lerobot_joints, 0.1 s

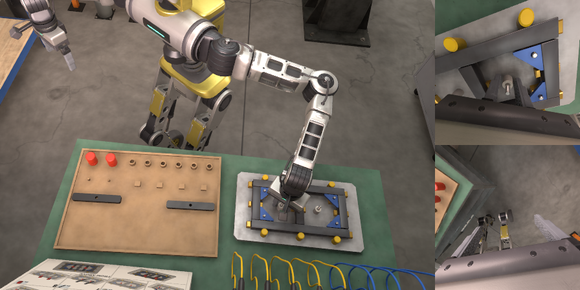R joints 83 54 -57 123 -78 115 -109, 343 -212 226, 0 0 -100, 0 -100 0, 110. L joints 101 120 -109 99 -97 81 -13, 182 604 35, 0 0 -100, 11 -99 0, 29. Torso joints 408. Base. Camera 639 666 1032, -42 -31 -85, -66 75 6
{"right_j1.pos": 83.1, "right_j2.pos": 53.5, "right_j3.pos": -57.1, "right_j4.pos": 123.1, "right_j5.pos": -77.9, "right_j6.pos": 114.9, "right_j7.pos": -108.9, "right_grip.pos": 100, "left_j1.pos": 100.6, "left_j2.pos": 120.0, "left_j3.pos": -109.0, "left_j4.pos": 98.9, "left_j5.pos": -96.7, "left_j6.pos": 81.1, "left_j7.pos": -13.3, "left_grip.pos": 27, "t1.pos": 407.8, "forward.pos": 0.0, "left.pos": 0.0, "turn_left.pos": 0.0}

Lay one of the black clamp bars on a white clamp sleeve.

{"right_j1.pos": 83.1, "right_j2.pos": 53.6, "right_j3.pos": -57.1, "right_j4.pos": 123.1, "right_j5.pos": -77.9, "right_j6.pos": 114.9, "right_j7.pos": -109.0, "right_grip.pos": 100, "left_j1.pos": 100.3, "left_j2.pos": 120.4, "left_j3.pos": -107.9, "left_j4.pos": 99.3, "left_j5.pos": -96.6, "left_j6.pos": 82.0, "left_j7.pos": -13.3, "left_grip.pos": 27, "t1.pos": 407.8, "forward.pos": -0.1, "left.pos": 0.0, "turn_left.pos": 0.0}
